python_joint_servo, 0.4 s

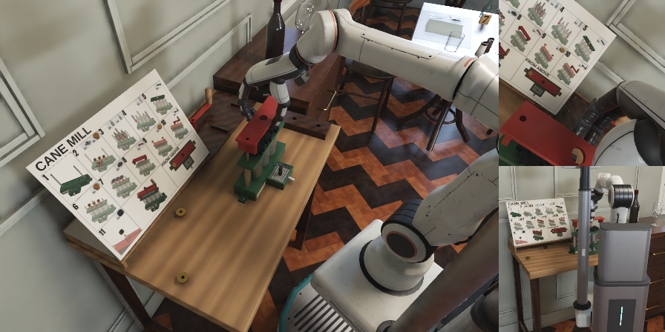R joints -3 -19 112 0 61 -45, 511 93 224, 1 0 -100, 91 42 1, 50, tips 21 30 177, 34 101 178, 9 101 178, -15 61 80, -31 59 72. Torso joints 379. Camera -29 578 792, 53 -43 -73, -63 -78 0
arm.servo_j([-0.049, -0.327, 1.954, 0.004, 1.067, -0.778])
arm.gripper.move(0.050)
arm.move_thumb(0.021, 0.030, 0.177)
arm.move_index(0.034, 0.101, 0.178)
arm.move_middle(0.009, 0.101, 0.178)
arm.move_ring(-0.015, 0.061, 0.080)
arm.move_little(-0.031, 0.059, 0.072)
torso.move(0.379)

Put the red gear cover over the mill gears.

arm.servo_j([-0.056, -0.333, 1.977, 0.007, 1.037, -0.768])
arm.gripper.move(0.035)
arm.move_thumb(0.024, 0.060, 0.169)
arm.move_index(0.032, 0.086, 0.174)
arm.move_middle(0.008, 0.088, 0.174)
arm.move_ring(-0.015, 0.061, 0.079)
arm.move_little(-0.030, 0.059, 0.072)
